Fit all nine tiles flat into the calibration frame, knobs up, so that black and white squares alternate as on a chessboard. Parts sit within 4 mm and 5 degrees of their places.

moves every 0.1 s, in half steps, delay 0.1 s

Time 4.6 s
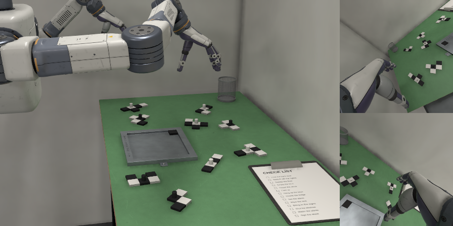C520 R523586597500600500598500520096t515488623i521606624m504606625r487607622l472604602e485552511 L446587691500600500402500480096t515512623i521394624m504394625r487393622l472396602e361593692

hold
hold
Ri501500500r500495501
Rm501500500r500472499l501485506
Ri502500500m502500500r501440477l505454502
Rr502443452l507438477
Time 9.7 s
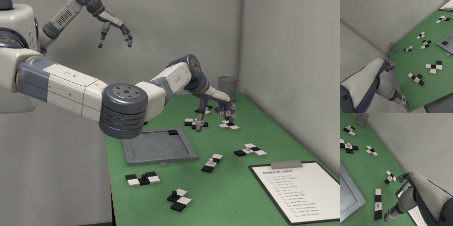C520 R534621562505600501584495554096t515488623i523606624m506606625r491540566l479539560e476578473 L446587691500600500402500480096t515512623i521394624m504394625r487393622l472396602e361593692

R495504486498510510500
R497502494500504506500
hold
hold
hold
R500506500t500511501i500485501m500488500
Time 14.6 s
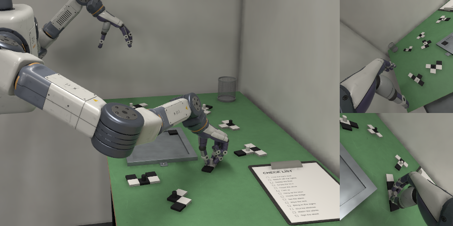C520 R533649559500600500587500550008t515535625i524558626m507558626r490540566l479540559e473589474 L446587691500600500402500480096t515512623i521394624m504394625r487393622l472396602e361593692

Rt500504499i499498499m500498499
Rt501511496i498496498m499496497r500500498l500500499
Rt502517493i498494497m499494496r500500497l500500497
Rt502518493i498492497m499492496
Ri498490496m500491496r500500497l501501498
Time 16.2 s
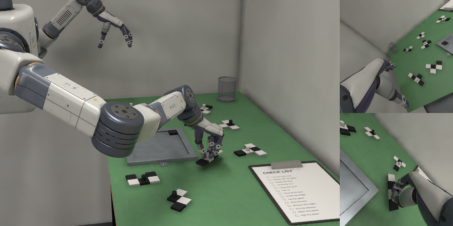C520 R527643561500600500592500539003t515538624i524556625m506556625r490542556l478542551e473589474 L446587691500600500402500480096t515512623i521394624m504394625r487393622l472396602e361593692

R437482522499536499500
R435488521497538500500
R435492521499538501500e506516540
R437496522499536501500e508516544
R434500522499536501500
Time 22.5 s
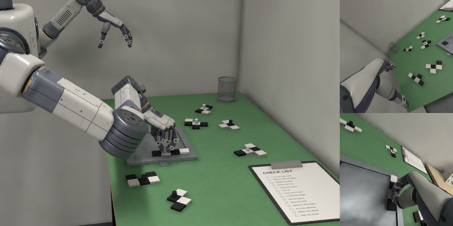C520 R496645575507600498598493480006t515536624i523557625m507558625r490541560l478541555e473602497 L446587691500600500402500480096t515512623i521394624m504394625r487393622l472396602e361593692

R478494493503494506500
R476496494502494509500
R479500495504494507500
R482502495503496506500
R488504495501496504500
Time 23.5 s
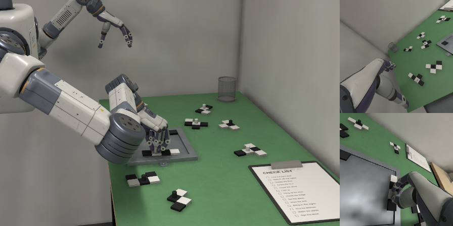C520 R490645573500600500599500486006t515536624i523557625m507558625r490541560l478541555e472603493 L446587691500600500402500480096t515512623i521394624m504394625r487393622l472396602e361593692

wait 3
R501502501500498497500
R500502503502496496500
R499502501502496496500
R499502501500498497500
R500506500
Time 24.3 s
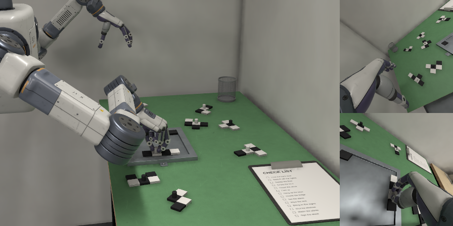C520 R490645573502600501599498488006t515536624i523557625m507558625r490541560l478541555e471603493 L446587691500600500402500480096t515512623i521394624m504394625r487393622l472396602e361593692

R500510500
R499512499
R500508497
hold
R501502499
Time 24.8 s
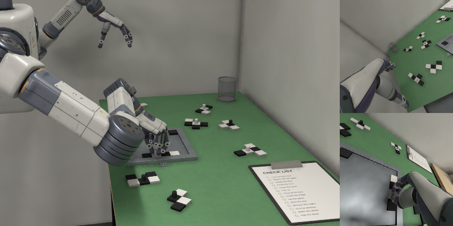C520 R490647573502600501599498488006t515536624i523557625m507558625r490541560l478541555e471604493 L446587691500600500402500480096t515512623i521394624m504394625r487393622l472396602e361593692

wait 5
R501500499
hold
hold
hold
Rt499502500i500499500m500499500
Rt500501500i500499500m500499500
Rt500498500i500502500m500502500
Rt500496500i500505500m500504500
Rt500489500i500511500m500511500r500500501l500499501
Rr500500502l500499503
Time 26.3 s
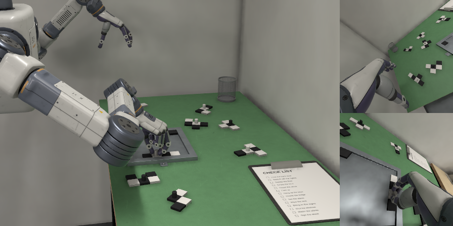C520 R490648573502600501599498488017t515531624i523563625m507563625r490541560l478540555e471604492 L446587691500600500402500480096t515512623i521394624m504394625r487393622l472396602e361593692

Rl501498503
Rr500500502l501499503
Ri500501500r500500502
hold
Rr500500502l500500501
hold
Rr500499501
Rr500499501
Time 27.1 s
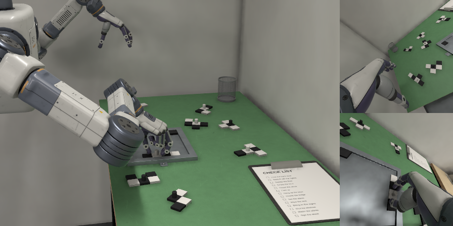C520 R490648573502600501599498488030t515524624i523569625m507569625r490540566l479539559e471604492 L446587691500600500402500480096t515512623i521394624m504394625r487393622l472396602e361593692

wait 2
R500494500
R500486500
R503474500e510484502
R506466500500498500500
R525464504500496500500
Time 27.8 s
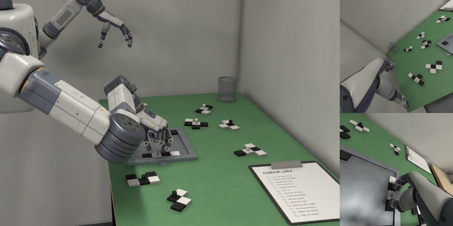C520 R490643573503600501599498488030t515524624i523569625m507569625r490540566l479539559e472601492 L446587691500600500402500480096t515512623i521394624m504394625r487393622l472396602e361593692

R551468508500494500500
R574478511499494501500
R586486512499492501500e517470504
R591494515500490500500e515472505
R593498516500490500500e514476509
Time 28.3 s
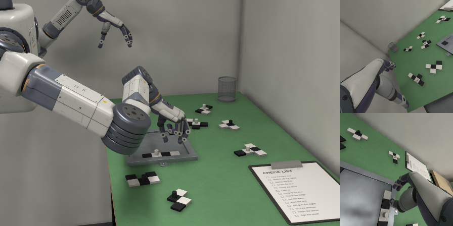C520 R506638575502600500600498494030t515524624i523569625m507569625r490540566l479539559e475596493 L446587691500600500402500480096t515512623i521394624m504394625r487393622l472396602e361593692

R594500515500492500500e512480516
R594500515500492500500e512480519
R593500516500490500500e510482523
R593500516500490500500e510482529
R594500518501490499500e509482537
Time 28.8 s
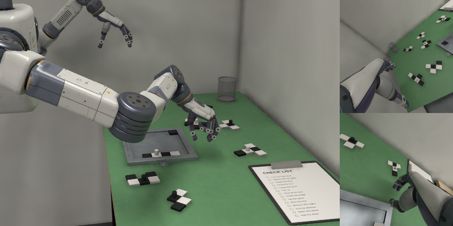C520 R531638579500600499600500503030t515524624i523569625m507569625r490540566l479539559e479590499 L446587691500600500402500480096t515512623i521394624m504394625r487393622l472396602e361593692

R595500516501490499500e509482543
R595502516500490500500e507482550
R594502515500492500500e507478558
R593508516500492500500
R586514514501492499500
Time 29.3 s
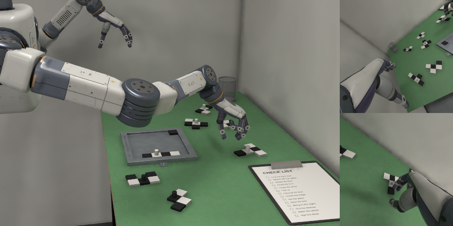C520 R555639583499600500599501511030t515524624i523569625m507569625r490540566l479539559e481584513 L446587691500600500402500480096t515512623i521394624m504394625r487393622l472396602e361593692

R563522510501494499500
R538522506501496499500
R517520504
R507514502
R501510501
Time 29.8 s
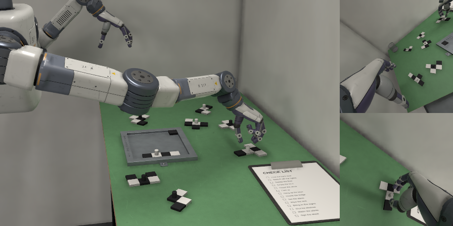C520 R565643584499600500599501514030t515524624i523569625m507569625r490540566l479539559e480584525 L446587691500600500402500480096t515512623i521394624m504394625r487393622l472396602e361593692

hold
hold
hold
hold
R500506500
R501512499
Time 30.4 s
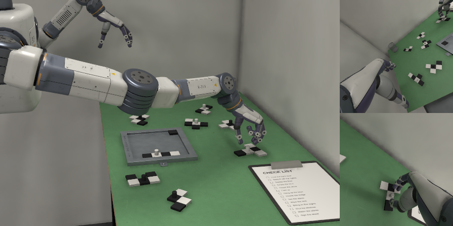C520 R565644584500600500599500514030t515524624i523569625m507569625r490540566l479539559e479584525 L446587691500600500402500480096t515512623i521394624m504394625r487393622l472396602e361593692

R501518499
R501520499
R499520499
R499516499
R500510500
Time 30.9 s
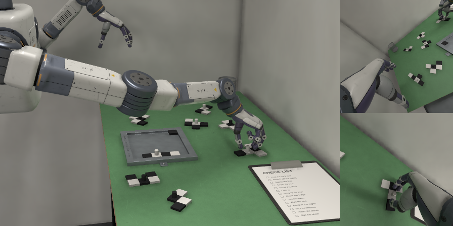C520 R565648584500600500599500514030t515524624i523569625m507569625r490540566l479539559e478586527 L446587691500600500402500480096t515512623i521394624m504394625r487393622l472396602e361593692

R500506500
hold
hold
hold
Rt500511500i500489500m500488500
hold
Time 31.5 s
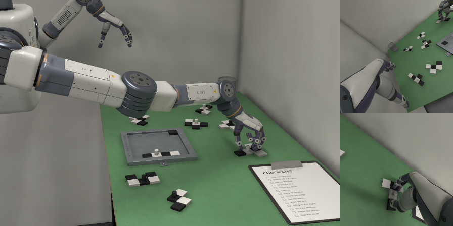C520 R565649584500600500599500514025t515527624i524567625m507567626r490540566l479539559e478586527 L446587691500600500402500480096t515512623i521394624m504394625r487393622l472396602e361593692

Rt500508500i500492500m500495500
Rt500504499i500498499m500498499r500500499l500501499
Rt500502500i500498500m500498500r499500500l500501500
Rt500501500i500499500m500498500
Rt500505498i499497499m499496498r500500498l500500498
Rm499497498r500500497
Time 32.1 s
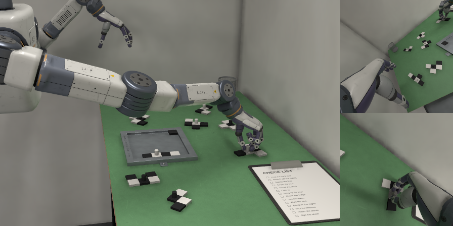C520 R565649584500600500599500514008t515535624i524558625m507558625r490540566l478540559e478586527 L446587691500600500402500480096t515512623i521394624m504394625r487393622l472396602e361593692

Rt500506498i500497499m500496498l501500497
Rm500497500r500500497l501501498
Rr500500497l501501498
Rm500497499l500500498
Rr500501497l500500498
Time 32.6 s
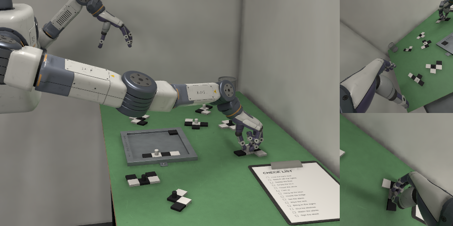C520 R565649584500600500599500514006t515536623i524557625m506557625r490540560l479540555e478586527 L446587691500600500402500480096t515512623i521394624m504394625r487393622l472396602e361593692

hold
R500492500
R500484500r500501499l500501499
R501472501
R501466501
R499458499500498500500
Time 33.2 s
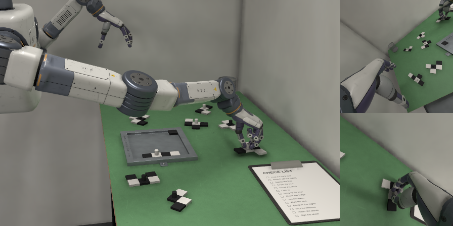C520 R565645584500600500599500514006t515536623i524557625m506557625r490542558l478541553e479584525 L446587691500600500402500480096t515512623i521394624m504394625r487393622l472396602e361593692

R494456500500494500500
R486462499500486500500
R476470497499476501500
R466482495499468501500e507500439
R465488497500464500500
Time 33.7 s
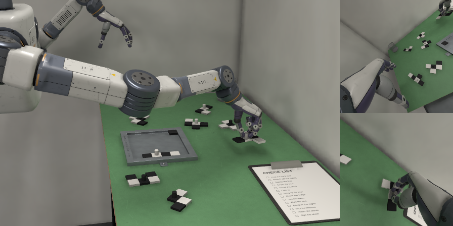C520 R561636584500600500597500526006t515536623i524557625m506557625r490542558l478541553e481583515 L446587691500600500402500480096t515512623i521394624m504394625r487393622l472396602e361593692

R465492497501462501500
R465494497501462501500
R463496498501464501500
R463498498500464500500
R463498498500462500500
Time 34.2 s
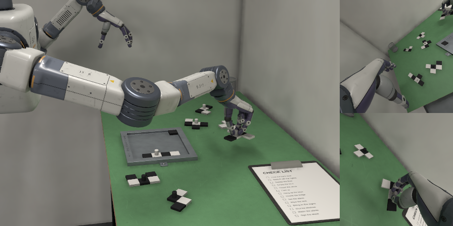C520 R552635583500600500584500555006t515536623i524557625m506557625r490542558l478541553e481585503 L446587691500600500402500480096t515512623i521394624m504394625r487393622l472396602e361593692

R463500495501462501500
R462500497501464501500
R462500497501464501500
R463500498499462501500
R465500497499462501500
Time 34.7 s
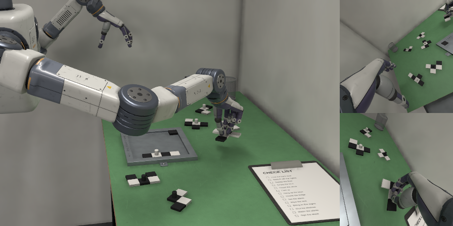C520 R544635582500600500564500577006t515536623i524557625m506557625r490542558l478541553e480587497 L446587691500600500402500480096t515512623i521394624m504394625r487393622l472396602e361593692

R465500497500464500500e498498483
R465500497501464501500
R463500498501462501500
R465500497501462501500
R465500497500464500500
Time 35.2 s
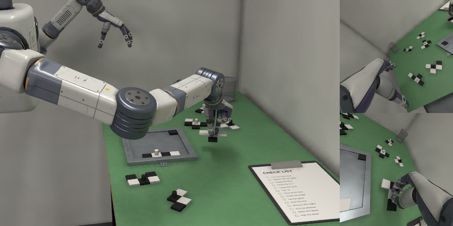C520 R535635582500600500536500593006t515536623i524557625m506557625r490542558l478541553e479587493 L446587691500600500402500480096t515512623i521394624m504394625r487393622l472396602e361593692

R462500497499464501500
R462500497500462503500
R463498498501462501500
R465500500501464501500
R463500498500464500500
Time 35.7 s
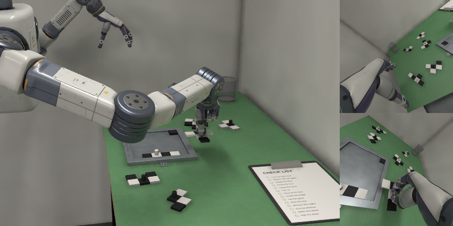C520 R524635581499600500501500600006t515536623i524557625m506557625r490542558l478541553e478589492 L446587691500600500402500480096t515512623i521394624m504394625r487393622l472396602e361593692

R463500498499464501500
R462498497499464501500
R462500497501462501500
R465500497501462501500e503498506
R465500497501462501500e504496507
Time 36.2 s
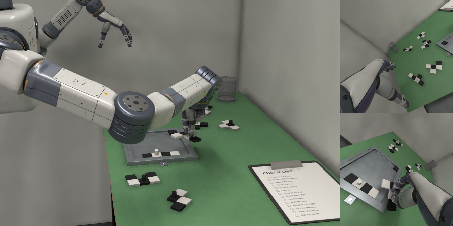C520 R515635580499600500469500595006t515536623i524557625m506557625r490542558l478541553e478590493 L446587691500600500402500480096t515512623i521394624m504394625r487393622l472396602e361593692

R465500497499464501500
R463500498499464501500
R463500498500464500500
R463500498501464501500
R462500497500462500500
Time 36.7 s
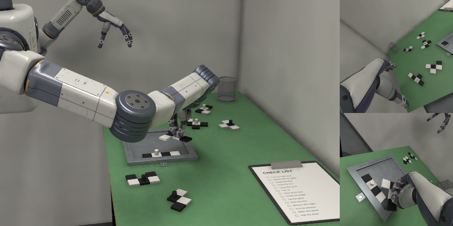C520 R506635580499600500441500581006t515536623i524557625m506557625r490542558l478541553e479590496 L446587691500600500402500480096t515512623i521394624m504394625r487393622l472396602e361593692

R465500497499462501500
R465498497499462501500
R466500498501464501500
R463500498501464501500
R463502498500464500500
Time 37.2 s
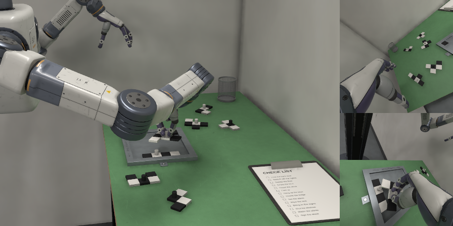C520 R497635579499600500418499557006t515536623i524557625m506557625r490542558l478541553e479590499 L446587691500600500402500480096t515512623i521394624m504394625r487393622l472396602e361593692

R463502498500462500500e503494516
R463504498500462500500
R466504498499466501500
R476504497499478501500
hold
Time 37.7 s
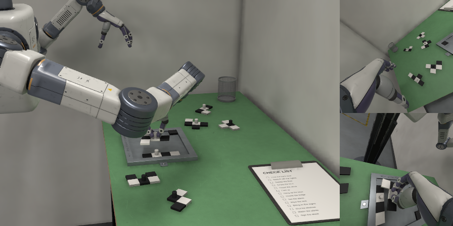C520 R488636578499600499404499530006t515536623i524557625m506557625r490542558l478541553e479590503 L446587691500600500402500480096t515512623i521394624m504394625r487393622l472396602e361593692

hold
hold
Rt501505499m500496498r500501499
R493502501501494501500
R480508499501480501500
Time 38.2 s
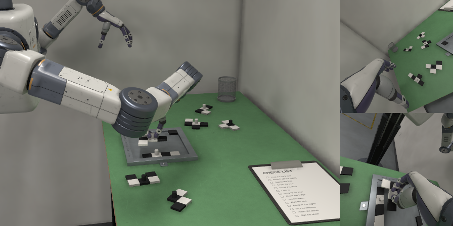C520 R487636578499600499404499527006t516536624i524557625m507557625r490542557l478541552e479590503 L446587691500600500402500480096t515512623i521394624m504394625r487393622l472396602e361593692

R472518499500472500500
R473528497500472500500
R482532498500482500500
R492530500500492500500
R497526500
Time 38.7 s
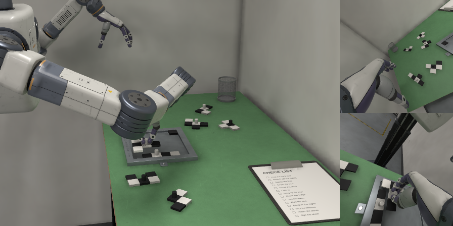C520 R482642578499600499400499509006t516536624i524557625m507557625r490543557l478541552e478593506 L446587691500600500402500480096t515512623i521394624m504394625r487393622l472396602e361593692

R500520500
R500510500
hold
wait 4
R500502503499498501500
R500504506
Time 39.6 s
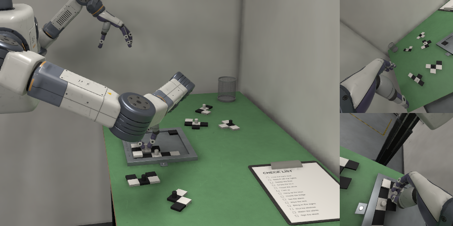C520 R482645578499600499400499509006t516536624i524557625m507557625r490543557l478541552e478594506 L446587691500600500402500480096t515512623i521394624m504394625r487393622l472396602e361593692

R500504506499496501500
R500504503
R499504501
R500506500
R500506500
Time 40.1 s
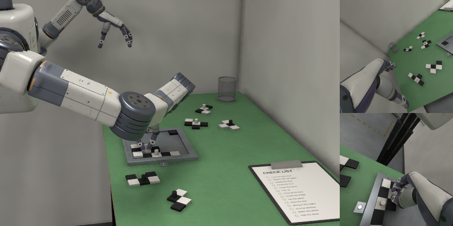C520 R482646579498600498400498507006t516536624i524557625m507557625r490543557l478541552e477594508 L446587691500600500402500480096t515512623i521394624m504394625r487393622l472396602e361593692

R500506500
hold
hold
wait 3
R500502500
hold
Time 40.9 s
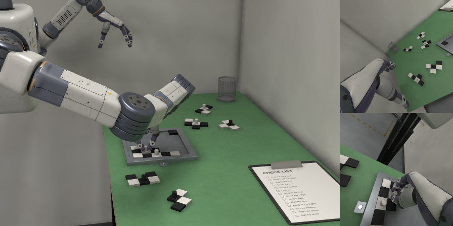C520 R482647579498600498400498507006t516536624i524557625m507557625r490543557l478541552e477595508 L446587691500600500402500480096t515512623i521394624m504394625r487393622l472396602e361593692

R500504497499500499500
R500504497
hold
R500502500
hold
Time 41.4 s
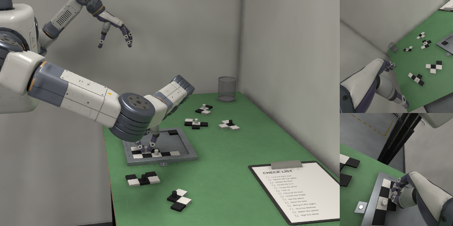C520 R482648578498600498400499507006t516536624i524557625m507557625r490543557l478541552e477595508 L446587691500600500402500480096t515512623i521394624m504394625r487393622l472396602e361593692

hold
Rt499505498i499498500
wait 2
Rt500503499i500499499m500499499
Rt501500500i501500500m500500501
Rt500498500i500503500m500502500
Rt500496500i500505500m500504500
Rt500490500i500511500m500512499r500500502l500500502
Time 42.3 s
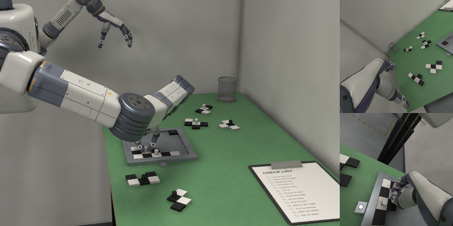C520 R482648578498600498400499507010t516534624i524559625m507559625r490543557l478541552e477595508 L446587691500600500402500480096t515512623i521394624m504394625r487393622l472396602e361593692

Rm500510500r500498503
Rr500497504l501498503
Rt499498501r500499503l501498503
Ri500501500r500500502l500500503
Rr500500502l500500503
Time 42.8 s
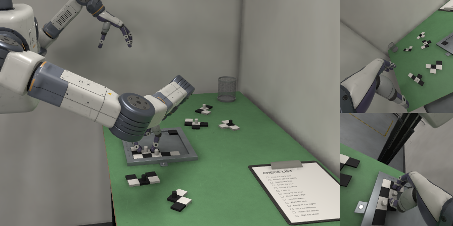C520 R482648578498600498400499507029t515525624i524568625m507569625r490540562l479539556e477595508 L446587691500600500402500480096t515512623i521394624m504394625r487393622l472396602e361593692

Rr500500502
Rr500500502
Rt500499499r500500502l500500501
R500500500r500500502
R500494500
R500484500
R501474499500502500500
